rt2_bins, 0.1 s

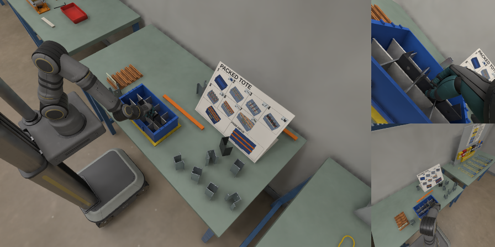R 375 -202 85, 13 2 -99, 99 8 13, 2, tips 12 32 105, 16 46 105, 3 46 106. Base. Camera 78 -789 1031, 36 38 -85, 74 -68 0

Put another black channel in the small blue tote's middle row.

0 128 128 128 128 128 128 224 128 124 128 128 131 128 128 131 128 128 128 128
